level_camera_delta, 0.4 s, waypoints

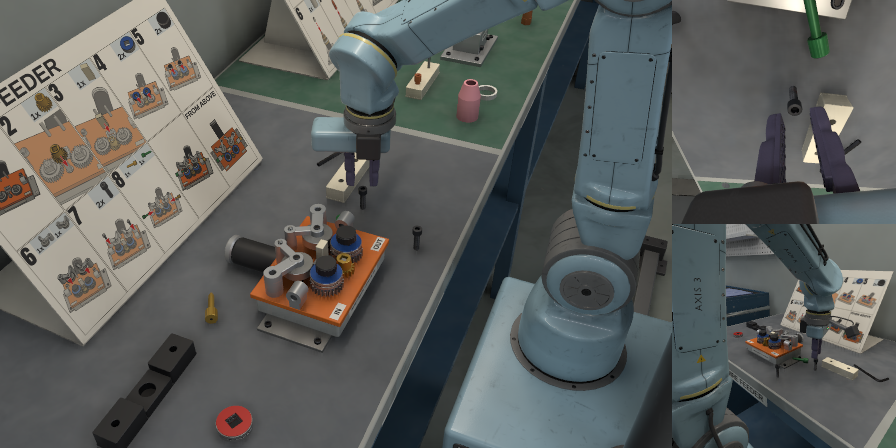R 31 638 826, 0 100 0, -100 0 8, 21. Camera 698, -2 66 75, 100 3 0

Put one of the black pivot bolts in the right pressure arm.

R498518500500500500500
